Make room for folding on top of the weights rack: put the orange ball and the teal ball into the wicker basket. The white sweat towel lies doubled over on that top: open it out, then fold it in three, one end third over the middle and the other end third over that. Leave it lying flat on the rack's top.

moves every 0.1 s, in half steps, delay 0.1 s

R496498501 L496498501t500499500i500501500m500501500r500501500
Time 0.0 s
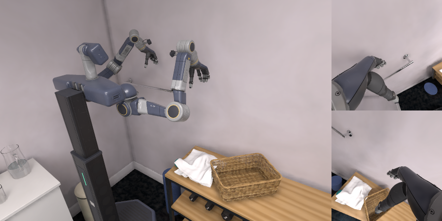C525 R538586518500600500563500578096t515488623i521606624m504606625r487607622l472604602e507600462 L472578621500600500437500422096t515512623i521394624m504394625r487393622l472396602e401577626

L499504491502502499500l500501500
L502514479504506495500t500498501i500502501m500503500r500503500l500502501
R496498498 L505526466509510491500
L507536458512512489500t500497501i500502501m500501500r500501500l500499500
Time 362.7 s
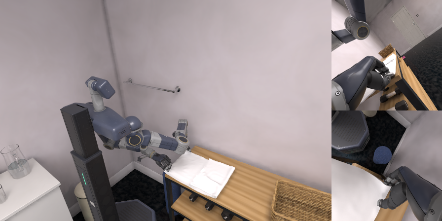C525 R524745579542579455446561558035t515506624i521555626m504557626r488553622l472556609e510682514 L485745530550577459441564549000t516456621i521442625m504444623r487445622l472443609e374720594

Rt500512500i500494500l500495500 Li499516494l500502500
Rt500512500i500494499m500500499l500496500 Lm501505499
Rt500511500 Lt503479490r500501500
Rt500510500i500497499 Lt503478489i499518493
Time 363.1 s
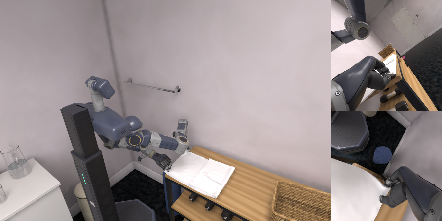C525 R524744579542579455446561558018t515520624i521548625m504558625r488556622l472550609e510682514 L485745530550577460441564549000t516456621i521442625m504444624r487446622l472445609e374720594

Rt500509500 Lm500505498r500501500l500501500
Rt500509500 Li498518493m500506498r500501500
Rt500507500
Rt500508500 Lr500501500
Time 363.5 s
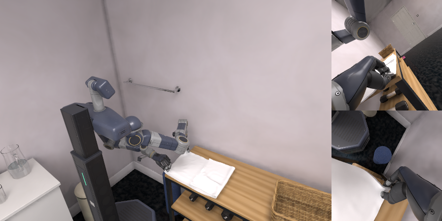C525 R524744579542579455446561558007t516530625i521547625m504557626r488556622l472549609e510682514 L485745530550577459441564549000t517456622i523442626m504445624r487448622l472446609e374720594

Rt499508500 Lt502477489l501501500
Rt499509499
Rt500508498i499496499m500498499r500499499
Rt501512496i499493497m500497499r500498499 Li497520492m500506497r500501500l500501500
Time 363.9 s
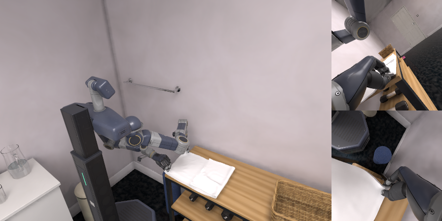C525 R524744579542579455446561558005t515534626i521550626m504557626r488556622l472549609e510682514 L485745530550577459441564549000t517455622i522441626m504445624r487448622l473447609e374720594

Lt502477488
hold
Rm500497499
hold
hold
hold
hold
hold
hold
hold
hold
hold
hold
hold
hold
hold
hold
hold
hold
hold
hold
hold
hold
Rt501510497
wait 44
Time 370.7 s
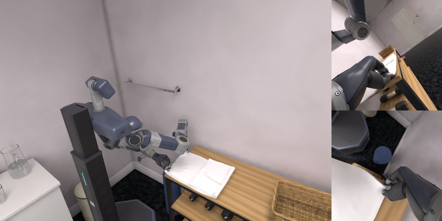C525 R524744579542579455446561558003t515536625i522551626m504557626r488554621l472549609e510682514 L485745530550577459441564549000t515455622i519441626m503445624r487449622l473447609e374720594

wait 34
R495496506 L492496506
R491492514 L488492514
R482488520t501511497 L486490518
R479488522t501512497i499491497 L482490520
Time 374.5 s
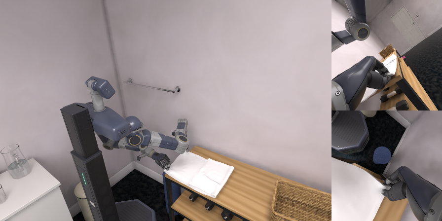C525 R522743582542579455446561558002t515536625i522551626m504554625r488554621l472549609e510682516 L483743533550577460441564549000t515455622i519441626m503445624r487449622l473447609e371721594

R479490522t501513496m500499499 L481490521e477502502
R478490524t502514495i498489496 L479492522
R479492525t502515495m500498499e497490527 L478494524
R480494527t502516495i498489496 L477494526
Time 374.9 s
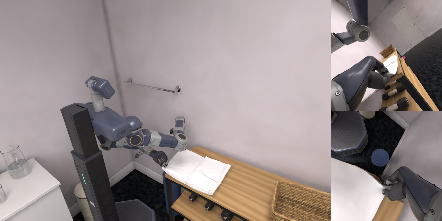C525 R518741588542579455446561558001t514536625i522551626m504553624r488554621l472549609e509680521 L478742538550577460441564549000t515455622i519441626m503445624r487449622l473447609e365722593

R480494527 L477496529
R476494528 L477494529e473500497
R476494528 L476494528
R475492530t502516495 L476494528
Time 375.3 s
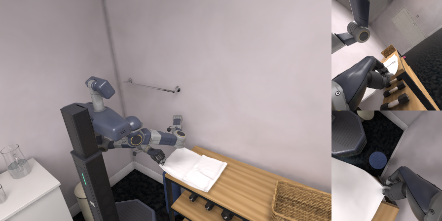C525 R514741593542579455446561558000t514537625i523551626m504553624r488554621l472549609e508679527 L474741544550577460441564549000t515455622i519441626m503445624r487449622l473447609e359722591

R475492530 L476494528
R477494529t502516494 L477494529
R477494526i497488495 L477496529
R477494526 L477496526
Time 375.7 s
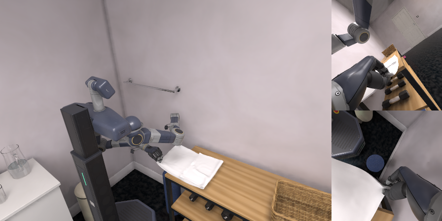C525 R509740600542579455446561558000t514537625i522551626m504553624r488554621l472549609e505678534 L469740550550577460441564549000t515455622i519441626m503445624r487449622l473447609e353722591

R478494524m500498500 L479496525e481492514
R478496524 L479498525
R479498522 L479498525
R482498520 L481498521
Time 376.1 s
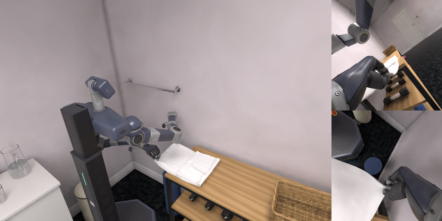C525 R504739605542579455446561558000t513538624i521551626m504553624r488554621l472549609e502678539 L465739556550577460441564548000t515455622i519441626m503445624r487449622l473447609e349720593

R485498516 L482500516
R485498513 L487500512
R490498507 L490500507
hold
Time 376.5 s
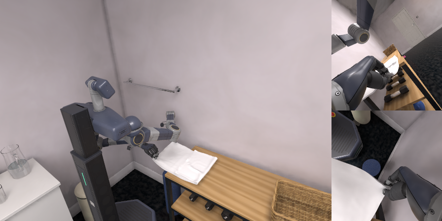C525 R501739608542579455446561558000t513538624i521551626m504553625r488554621l472549609e500677542 L462739559550577460441564549000t515455622i519441626m503445624r487449622l473447609e346720594

L499498498
hold
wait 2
R499500498 L500500500
hold
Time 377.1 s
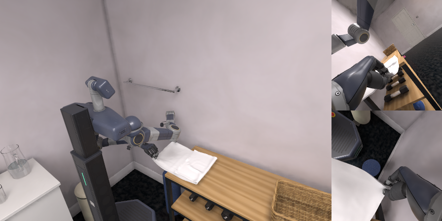C525 R502739608542579455446561558000t513538624i521551626m504553625r488554621l472549609e500677542 L462739559550577459441564549000t515455622i519441626m503445624r487449622l473447609e346720594

hold
L499500498
hold
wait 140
R505486496503502500500e508490494 L502486496
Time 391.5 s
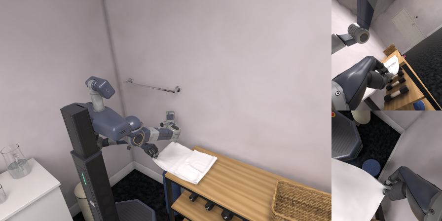C525 R502739608542579455446561558000t513538624i521551626m504553625r488554621l472549609e500677542 L462739559550577459441564549000t515455622i519441626m503445624r487449622l473447609e347720594

R510472493505502504500 L505474494501500502500
R512466489505504504500 L507468490
R511466487507504503500 L511466487501500502500
R512464486508504504500 L512466486501500502500
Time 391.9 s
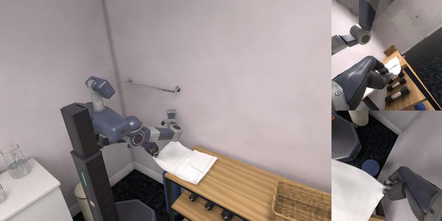C525 R504733607539582458446557562000t513538624i521551626m504553625r488554621l472549609e504675538 L464733558549578460440563549000t515455622i519441626m503445624r487449622l473447609e349719597

R515464487508504504500 L515464487502500503500
R517464485508506504500 L517464485
R519464481508506504500 L517466483504500502500
R522464479509506506500 L519466481e536486533
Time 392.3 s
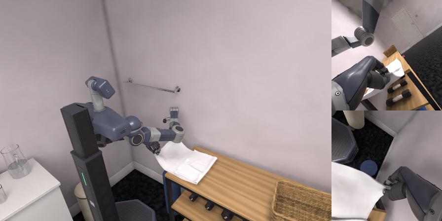C525 R508725604534586462447551567000t512538624i521551626m504553625r488554621l472549609e508674532 L468726555547580462439560551000t515455622i519441626m503445624r487449622l473447609e356717602

R524466478509504506500 L524464478502498503500
R527466476509504506500e517490465 L527464476502498503500
R530466473509506506500 L527464473501500502500
R533466471509506506500 L530466470502500503500
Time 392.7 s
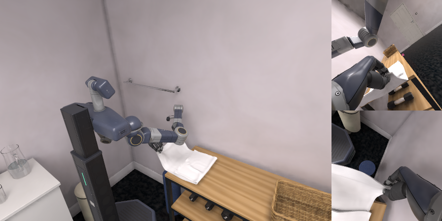C525 R515717598528590468448543574000t512538624i521551626m504553625r488554621l472549609e512673524 L475717549544582463437558552000t515455622i519441626m503445624r487449622l473447609e366714609

R535466467509506506500 L535468470504500502500
R539470465511506505500 L538470467504500502500
R539476465512508506500 L537476466
R539482465510508507500 L536482464502500503500
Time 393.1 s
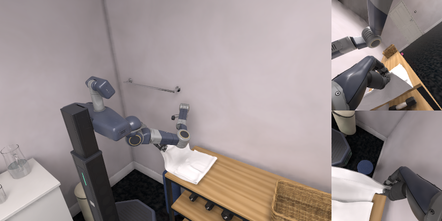C525 R522712592523594473450535579000t512538624i521551626m504554625r488554621l472549609e514674514 L483712543542583465436555553000t515455622i519441626m503445624r487449622l473447609e381709612

R540488463509506506500e505502459 L536488464502498503500
R540492463511506505500 L539490465504498502500
R540492463512506506500 L540492463504500502500
R542492462512506506500 L540494463502500503500
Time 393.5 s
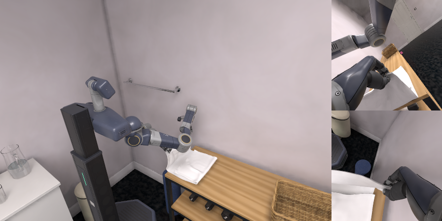C525 R532710584517596480452526584000t512538624i521551626m504554625r488554621l472549609e514675505 L492710535540586467434552554000t515455622i519441626m503445624r487449622l473447609e394704610

R541494461512508506500 L539496465502500503500
R537498463512508506500 L537498466504500502500
R539502465512506506500 L537500466504500502500e549472482
R539506465511506505500 L539504465
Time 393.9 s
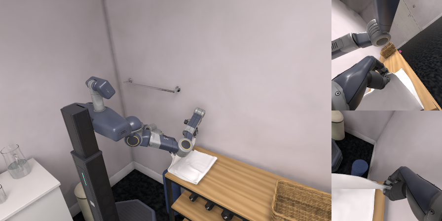C525 R542710576511599490456514589000t512538624i521551626m504554625r488554621l472549609e513678498 L502711527537588470432548556000t515455622i519441626m503445624r487449622l473447609e406699606

R539510465511506505500e495506476 L539508465502498503500
R537516466510506507500 L535514467
R535520467510508507500 L534518468504500502500
R533520471511508505500 L533522471504500502500
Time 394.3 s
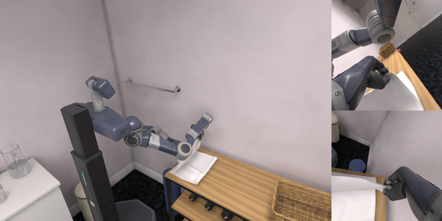C525 R550714569505600497460505592000t512539624i521551626m504554625r488554621l472549609e512680493 L511714520535589472431545557000t515455622i519441626m503445624r487449622l473447609e415694599

R532520472511506505500 L530522473502500503500
R530524473511506505500 L527524476502500503500
R527526473511506505500 L525526477504500502500
R525528477511506505500 L524528478
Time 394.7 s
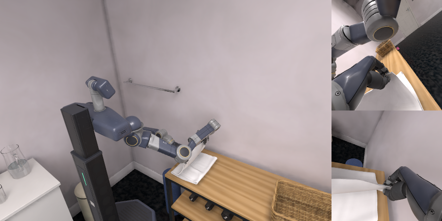C525 R557719564502600505464496593000t512539624i521551626m504554625r488554621l472549609e511683491 L516720515532591474430542558000t515455622i519441626m503445624r487449622l473447609e421691592

R522530479511506505500 L522528479501498502500
R519532481509506506500 L519528481502498503500
R516530481508506504500 L520528483504500502500
R511530482508504504500 L518530484504500502500
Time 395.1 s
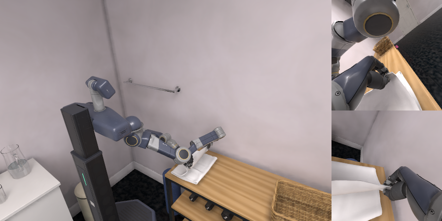C525 R561727560498599512469488594000t512539624i521551626m504554625r488554621l472549609e509686491 L522727511530592475429539558000t515455622i519441626m503445624r487449622l473447609e424690584

R511528482507504503500 L517530483
R511528487506504501500 L515528484501500502500
R510528490504502502500 L514528485502500503500
R510528490504502502500 L512528486
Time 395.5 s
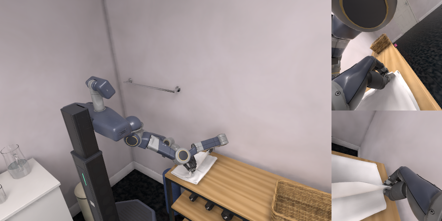C525 R565734557496598517471483594000t512539624i521551626m504554625r488554621l472549609e509687493 L526734507528593477428536559000t515455622i519441626m503445624r487449622l473447609e427688576

R509526491504502502500 L511526487503500500500
R507524493504502502500 L510524490
R505520494504502502500 L507522493501500502500
R500512497503502500500 L502514496
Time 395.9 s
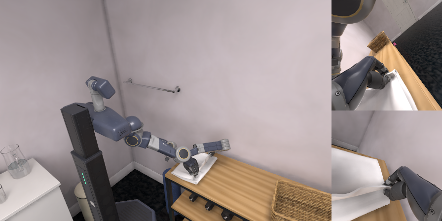C525 R567740555494598520473479594000t512539624i521551626m504554625r488554621l472549609e510686496 L529740505527594478427534560000t515455622i519441626m503445624r487449622l473447609e428687567

hold
hold
hold
hold
hold
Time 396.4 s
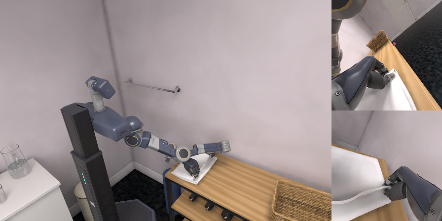C525 R567740555494598520474479594000t512539624i521551626m504554625r488554621l472549609e509686496 L529740505527594478427535560000t515455622i519441626m503445624r487449622l473447609e428687566

L493498500
R494496499 L493496500
hold
hold
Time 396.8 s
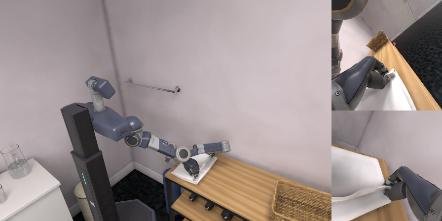C525 R567740555494598520474479594000t512539624i521551626m504554625r488554621l472549609e509687496 L529740505527594478427535560000t515455622i519441626m503445624r487449622l473447609e428687567

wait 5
L494498499
hold
L496498501
hold
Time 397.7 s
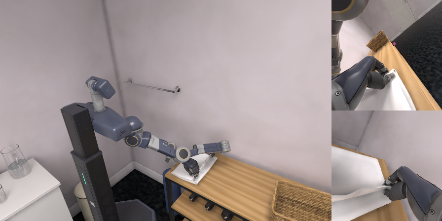C525 R567740555494598520474479594000t512539624i521551626m504554625r488554621l472549609e509687496 L529740505527594478427535560000t515455622i519441626m503445624r487449622l473447609e428687567

hold
hold
hold
hold
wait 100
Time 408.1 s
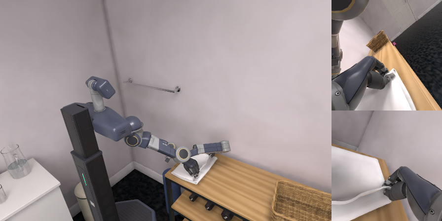C525 R567740555494598520474479594000t512539624i521551626m504554625r488554621l472549609e509687496 L529740505527594478427535560000t515455622i519441626m503445624r487449622l473447609e428687567

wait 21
Rt504513496i499490496m500498499l500501500 Lt504480490i501518493m501505498r500499500l500499500
Rt504505498i500498498m500502499r500503500l499505500 Lt502492496i502510496m501500499r500495500l499495500
Rt503497500i500507500m500506500r500506501l499510500 Lt501507501i502501499m501495501r500493500l498491500
Rt503493500i500508499m500506500r500507501l500511500 Lt500512502i501497499m500494501r500493500l500492500
Rt503492501i500510499m500505500 Lt499513503m500494502r500493500l500494500
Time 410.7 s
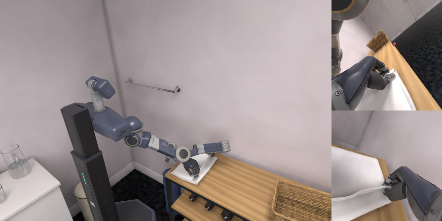C525 R567740555494598520474479594009t515535624i521558625m504560625r488561622l472560609e509687496 L529740505527594478427535560008t516463623i521441625m504440625r487442622l472439609e428687567

Rt501495501i500506500l500506500 Lm500497501l501497500
Ri500502500m500501500l500503500 Lt500503500m500499500l501498500
Rt500501500
R498496497t500498500i500502500m500503500r500503500l500504500 L499496498t500502500i500497500m500497500r500497500l500496500
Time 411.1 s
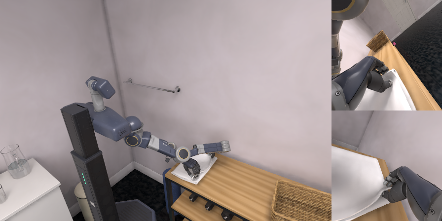C525 R567740555494598520474479594015t515532624i521562625m504562625r488562622l472563609e509687496 L529740505527594478427535560015t515469624i521438625m504439625r487438622l473436609e428687567

R500494493500502500500 L504492495498500497500l500497500
R502492489500504500500t500491500i500508500m500508500r500509500l500509500 L507488490495500494500t500508500i500492500m500492500r500492500l500492500
R501490484500506500500t500492500i500508500m500508500l500508500e500498483 L508488487494500492500
R503488483500506500500t500493500i500507500r500507500 L509486489493500490500t500507500i500493500m500493500r500493500l500493500
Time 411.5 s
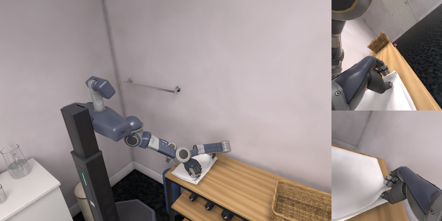C525 R568739552495598520477479595031t515524624i521570625m504570625r488571622l472573609e509687493 L531738503531592475429540558030t515476624i521431625m504431625r487430622l473428609e428687564

R506484481500508500500t500491500i500510500m500509500r500509500l500509500 L509484489492500489500t500508500i500492500m500492500r500492500l500492500
R505478484500510500500t500493500i500506500m500506500r500506500l500506500 L509480489492500489500t500507500m500493500r500493500l500493500
R504474485500510500500t500491500i500508500m500508500r500508499l500508500 L506476491492500489500t500506500i500494500m500494500r500494500l500494500
R503466488500510500500 L498470494490500490500i500497500m500497500
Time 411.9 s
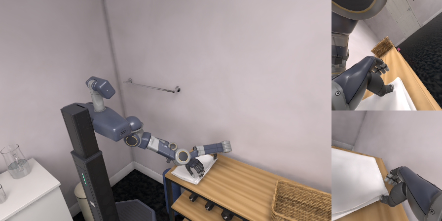C525 R570734549496598521484479596050t515514624i521579625m504579625r488580622l472582609e508687489 L534734500538587469433549555046t515484624i521422625m504422625r487422622l472420609e428687561

R503460488499512498500 L494464499490500490500
R505452489499514498500t500499500r500501500 L490458503492500489500
R505442489500516500500 L484454505492498489500e490520544
R507434485500518500500 L479452505490500490500
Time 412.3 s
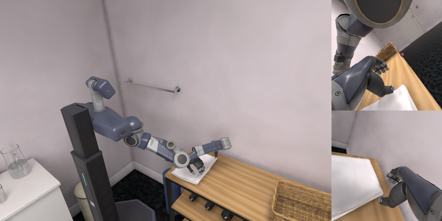C525 R571725547498598520493479598054t515512624i521581625m504581625r487582621l472584609e507687483 L533726500545582464436557552048t515484624i521422625m504422625r487421622l472419609e425692568

R505434484500518500500e499486471 L476452508490500490500
R504442485502516499500 L474460509493500490500
R502456489502512499500 L477470506495500494500
R501472492500508500500 L484480505
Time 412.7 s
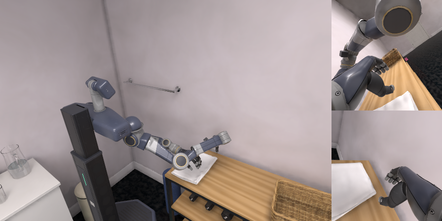C525 R573712544502598521505479598054t515512624i521581625m504581625r487582621l472584609e506685478 L529717502550577460441564548048t515484624i521422625m504422625r487421622l472419609e422696577

hold
hold
hold
hold
R506490491502506499500 L483498507
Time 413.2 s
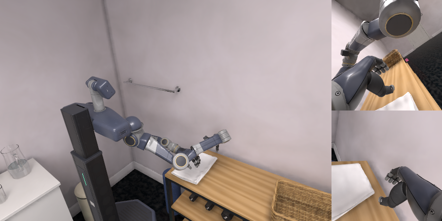C525 R573711543501598521506479598054t515512624i521581625m504581625r487582621l472584609e506685477 L529716502550577460440564549048t515484624i521422625m504422625r487421622l472419609e422696578

R518482480502514499500 L473498517
R523478474503518498500 L468496523
R524478472503520498500 L466494525
R527478468503522498500 L463496527501502502500e479512535
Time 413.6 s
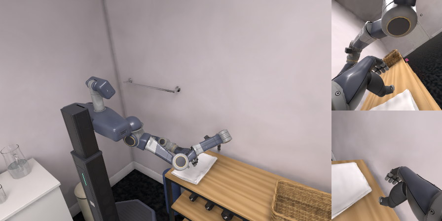C525 R578708539505597522518477596054t515512624i521581625m504581625r487582621l472584609e506684475 L523716507550577460441564548048t515484624i521422625m504422625r487421622l472419609e417699584

R529478464503524498500 L463496527
R530476463503526498500 L461496528501500502500
R532474462503526498500e497488482 L460496529
R533474461503526498500 L457496533
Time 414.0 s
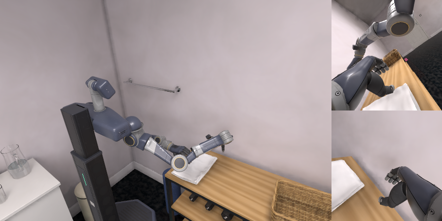C525 R585703532510597523533475591054t515512624i521581625m504581625r487582621l472584609e505682471 L516716512549577460440563549048t515484624i521422625m504422625r487421622l472419609e411704591

R535476460502528496500 L456494535501500502500
R534476458504530495500 L455492537
R532474455505530496500 L454492538501502502500
R532476452505532496500 L451494538501502502500
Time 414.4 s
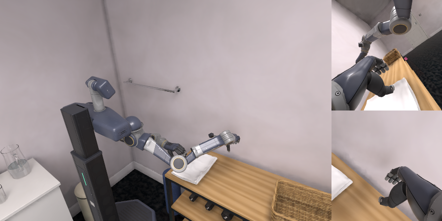C525 R594698521518596523554471579054t515512624i521581625m504581625r487582621l472584609e504681468 L505714521549578461440562549048t515484624i521422625m504422625r487421622l472419609e401709596

R533478454505532496500 L451494538
R535480453505532496500e497490485 L453492537502500503500e460514519
R535480450502534496500 L454492538
R535480450502534496500 L452492540502502503500
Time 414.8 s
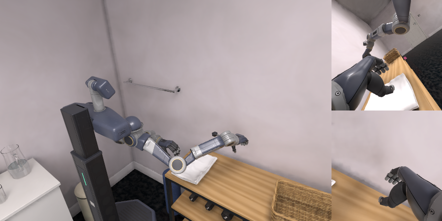C525 R603694511525595520571467562054t515512624i521581625m504581625r487582621l472584609e503679465 L495713530547579461439561550048t515484624i521422625m504422625r487421622l472419609e390713599

R535482450505534496500 L451492541
R535484450504534495500 L452490542502502503500
R535486450503534493500 L453486541505502506500
R532490452501532492500 L455484543505502506500
